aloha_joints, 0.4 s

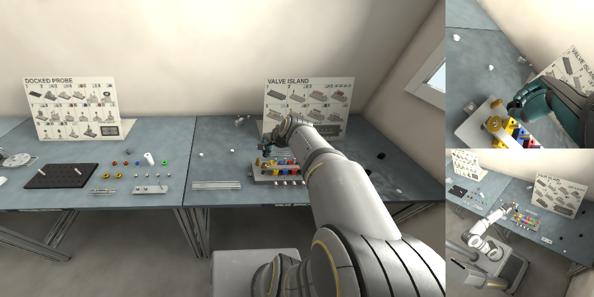R joints 22 -12 13 119 15 37 -20, 450 -21 114, 1 0 -100, 100 3 1, 16, tips 13 25 104, 18 54 105, 3 54 105. Torso joints 425. Base. Camera 21 156 551, 72 -2 -69, -3 -100 0
[0.387, -0.218, 0.226, 2.078, 0.268, 0.645, -0.343, 0.20, 0.013, 0.025, 0.104, 0.018, 0.054, 0.105, 0.003, 0.054, 0.105, 0.425, 0.000, 0.000, 0.000]

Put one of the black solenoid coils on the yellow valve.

[0.407, -0.234, 0.129, 2.096, 0.316, 0.662, -0.456, 0.02, 0.014, 0.036, 0.101, 0.017, 0.046, 0.103, 0.003, 0.051, 0.104, 0.425, 0.000, 0.000, 0.000]
